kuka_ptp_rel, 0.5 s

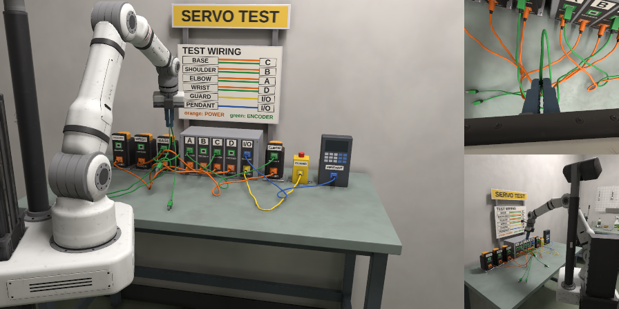R joints -63 24 92 6 51 -23, 311 543 262, 2 24 -97, 99 -11 0, 4. Torso joints 535. Base. Camera 198 -933 557, 23 94 -27, 97 -23 2

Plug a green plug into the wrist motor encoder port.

PTP_REL {A1 3.85, A2 -9.98, A3 14.23, A4 32.15, A5 -23.06, A6 -30.82}
GRIP(5.0)
